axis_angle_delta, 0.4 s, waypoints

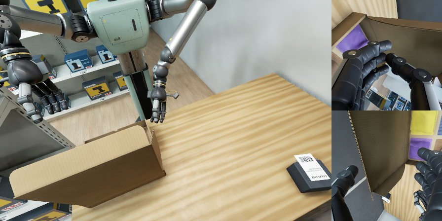R 666 -321 518, 53 1 -85, -85 0 -53, 95, tips 0 -57 145, 23 56 147, 0 55 147, -23 56 147. L 642 -12 276, 73 -42 -54, 47 -27 84, 0, tips 0 6 144, 23 -2 145, 0 -7 147, -23 -1 145. Base. Camera 1073 -59 805, -65 15 -74, 35 93 -12

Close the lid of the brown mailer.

right position: 11.1 0.0 -2.1; rotation: -0.74 0.67 0.09 1.0; gripper: 9.5; thumb: 0.0 0.0 0.0; index: 0.0 0.0 0.0; middle: 0.0 0.0 0.0; ring: 0.0 0.0 0.0
left position: 0.0 0.0 0.0; thumb: 0.0 -0.5 -0.2; index: 0.0 0.0 0.0; middle: 0.0 0.6 -0.2; ring: 0.0 0.0 0.0
base: 0.0 0.0 0.0
